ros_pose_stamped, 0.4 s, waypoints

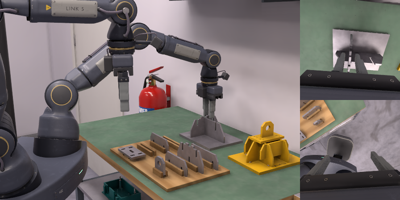R 383 -100 307, 0 0 -100, 34 -94 0, 110. L 530 536 91, 0 0 -100, 70 -72 0, 26. Base. Camera 704 -1080 575, -24 94 -25, 97 24 -2
right_pose: {position: {x: 0.3831, y: -0.0998, z: 0.3072}, orientation: {x: 0.985, y: 0.173, z: 0.000, w: 0.000}}
right_gripper: {position: 0.1100}
left_pose: {position: {x: 0.5296, y: 0.5361, z: 0.0913}, orientation: {x: 0.926, y: 0.376, z: -0.001, w: 0.001}}
left_gripper: {position: 0.0259}
base: {forward: 0.0000, left: 0.0000, turn_left: 0.000}

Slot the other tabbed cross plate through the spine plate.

right_pose: {position: {x: 0.3833, y: -0.0997, z: 0.3071}, orientation: {x: 0.985, y: 0.173, z: 0.000, w: 0.000}}
left_pose: {position: {x: 0.5298, y: 0.5239, z: 0.1280}, orientation: {x: 0.927, y: 0.376, z: -0.001, w: 0.001}}
